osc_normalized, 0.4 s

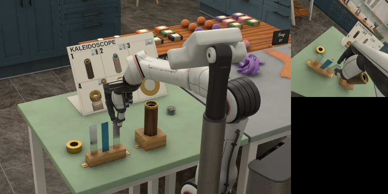R 529 -56 157, 0 0 -100, 97 -25 0, 10, tips 21 44 177, 22 88 178, 8 62 106, -14 57 94, -30 55 85. Camera -621 920 1043, 63 -62 -47, -69 -72 2

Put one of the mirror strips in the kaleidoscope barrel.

[-0.006, -0.001, 0.002, 0.000, 0.000, 0.000, 0.98, 0.001, 0.052, -0.010, 0.010, -0.038, -0.007, -0.010, 0.000, -0.015, 0.006, 0.005, -0.010, 0.003, -0.001, -0.013]
